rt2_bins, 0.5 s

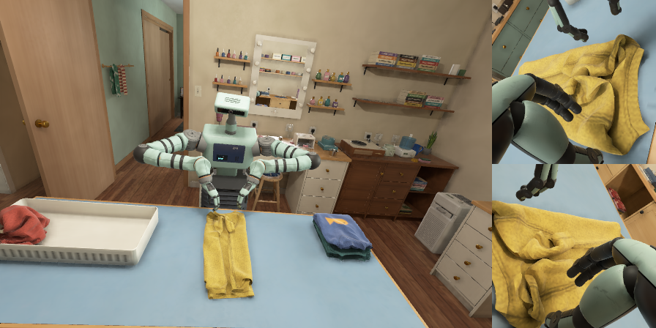R 475 -70 880, 0 0 -100, 82 58 0, 43, tips 12 11 105, 17 67 105, 3 67 105. L 443 80 876, 0 0 -100, -82 57 0, 44, tips 12 -11 105, 18 -67 106, 4 -68 105. Base. Camera 1373 -48 1514, -91 12 -41, 8 99 11

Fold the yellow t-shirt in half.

0 127 126 108 128 128 128 111 128 127 128 128 128 128 128 130 128 129 128 109 128 127 118 115 128 128 128 128 128 128 128 128 128 128 128 128
